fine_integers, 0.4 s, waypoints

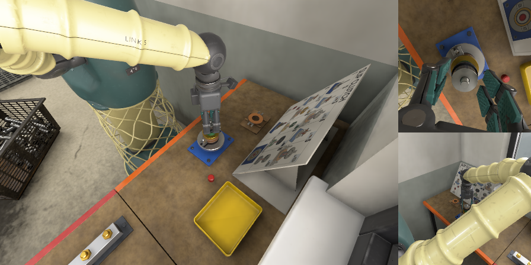R 600 22 140, 0 1 -100, 77 -64 0, 57. Base. Camera 874 -261 588, -47 40 -79, 71 70 -7
60014,2156,14031,-28388,-13323,-42,5663,0,0,0

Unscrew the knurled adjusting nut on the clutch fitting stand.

60012,2219,14028,-30638,-6654,-53,5666,-2,1,-1
